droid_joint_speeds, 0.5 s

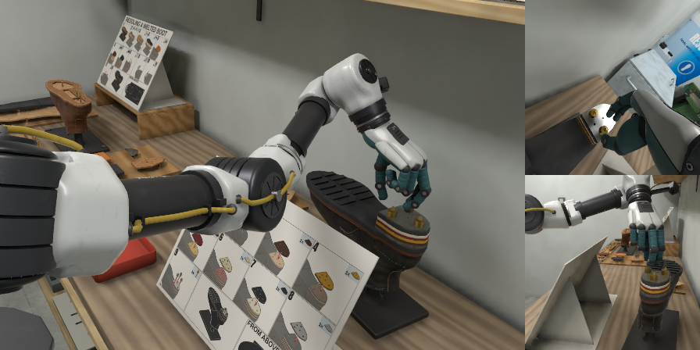R joints 61 29 43 -25 -108 86, 493 -599 260, 0 0 -100, -49 -87 0, 31, tips 15 24 125, 24 69 125, 6 71 125, -10 40 66, -21 39 60. Torso joints 405. Base. Camera -267 -396 658, 90 4 -44, 7 -100 4

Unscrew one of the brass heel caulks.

[-0.05, -0.01, -0.03, 0.03, 0.03, 0.10, 0.73, 0.000, 0.003, -0.001, 0.000, 0.000, 0.000, 0.000, -0.006, 0.000, -0.002, -0.001, 0.000, 0.000, 0.002, -0.002, 0.000, 0.000, 0.000, 0.000]
